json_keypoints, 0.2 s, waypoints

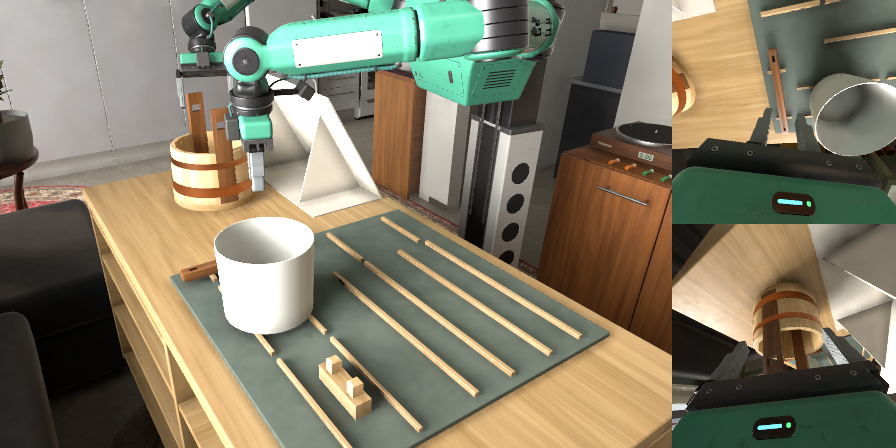R 699 -159 196, 11 51 -85, -98 20 0, 110. L 728 367 191, -1 -9 -100, 17 98 -9, 34. Base. Camera 953 1207 541, -36 -81 -45, -91 41 0
{"right": {"points": [686.4, -220.5, 298.3, 762.8, -172.6, 195.9, 635.6, -146.4, 195.6]}, "left": {"points": [729.1, 377.0, 310.3, 732.2, 393.6, 188.5, 723.1, 340.1, 193.1]}, "base": [0.0, 0.0, 0.000]}

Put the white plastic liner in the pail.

{"right": {"points": [686.5, -220.4, 298.1, 762.9, -172.4, 195.7, 635.7, -146.2, 195.4]}, "left": {"points": [722.8, 409.7, 302.6, 734.3, 433.3, 182.4, 712.5, 383.4, 182.8]}, "base": [0.1, 0.0, 0.000]}
